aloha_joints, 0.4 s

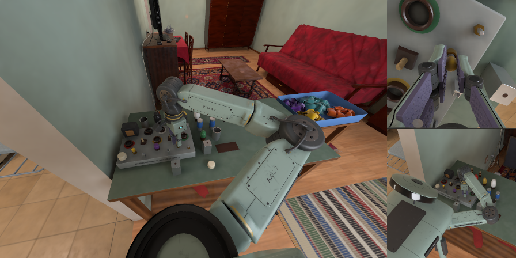R joints 65 98 -75 125 -75 97 -53, 606 -11 85, 0 0 -100, -91 -41 0, 12. Torso joints 621. Base. Camera 236 -15 532, 69 -13 -71, -18 -98 0
[1.134, 1.703, -1.317, 2.176, -1.315, 1.700, -0.920, 0.10, 0.621, 0.000, 0.000, 0.000]

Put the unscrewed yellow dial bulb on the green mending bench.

[1.132, 1.719, -1.291, 2.164, -1.288, 1.716, -0.921, 0.07, 0.621, 0.000, 0.000, 0.000]
